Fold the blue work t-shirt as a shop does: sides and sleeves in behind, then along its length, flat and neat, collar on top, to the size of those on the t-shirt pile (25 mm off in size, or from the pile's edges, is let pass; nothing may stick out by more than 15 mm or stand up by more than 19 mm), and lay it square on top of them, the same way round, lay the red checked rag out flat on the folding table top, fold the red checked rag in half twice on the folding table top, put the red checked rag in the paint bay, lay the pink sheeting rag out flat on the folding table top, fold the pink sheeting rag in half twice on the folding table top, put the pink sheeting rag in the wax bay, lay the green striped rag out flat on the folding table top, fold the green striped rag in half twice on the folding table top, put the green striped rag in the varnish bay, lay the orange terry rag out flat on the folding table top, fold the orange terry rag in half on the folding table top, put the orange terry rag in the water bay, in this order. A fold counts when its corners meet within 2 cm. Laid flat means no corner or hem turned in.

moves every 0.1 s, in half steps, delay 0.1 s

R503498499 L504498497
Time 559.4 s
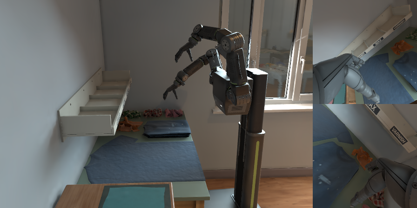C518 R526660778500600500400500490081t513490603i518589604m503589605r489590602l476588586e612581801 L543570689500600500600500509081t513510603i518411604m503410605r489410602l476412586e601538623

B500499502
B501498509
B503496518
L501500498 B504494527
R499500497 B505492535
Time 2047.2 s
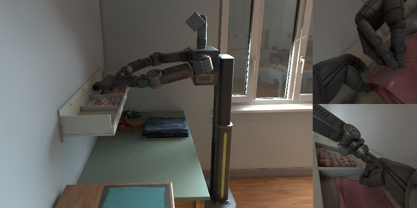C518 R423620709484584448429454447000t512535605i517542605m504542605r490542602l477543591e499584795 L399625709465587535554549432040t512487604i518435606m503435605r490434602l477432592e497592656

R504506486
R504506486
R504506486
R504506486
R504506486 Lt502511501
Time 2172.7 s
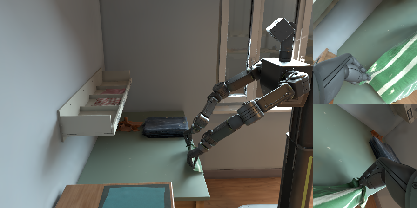C518 R548703663500600500429500571000t512534605i515544606m502543606r489539602l477539591e608624699 L547703595500600500599500489000t513466606i514456606m504458606r489461603l476460592e606610547

hold
hold
hold
hold
hold
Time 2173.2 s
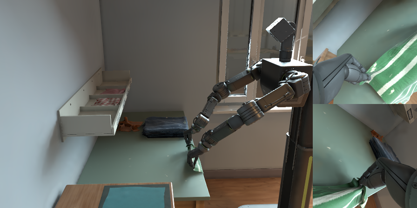C518 R548703663500600500429500571000t512534605i515544606m502543606r489539602l477539591e608624699 L547703595500600500599500489000t513466606i514456606m504458606r489461603l476460592e606610547

hold
hold
hold
hold
hold
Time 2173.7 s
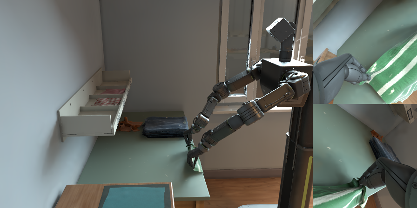C518 R548703663500600500429500571000t512534605i515544606m502543606r489539602l477539591e608624699 L547703595500600500599500489000t513466606i514456606m504458606r490461603l476460592e606610547

hold
hold
hold
hold
hold
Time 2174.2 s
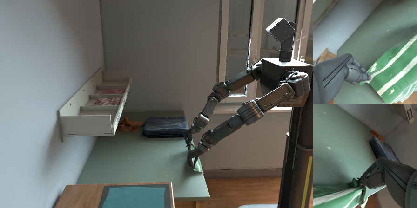C518 R548703663500600500429500571000t512534605i515544606m502543606r489539602l477539591e608624699 L547703595500600500599500489000t513466606i514456606m504458606r489461603l476460592e606610547

hold
B503500500
B511500500
B522500500
B533500499
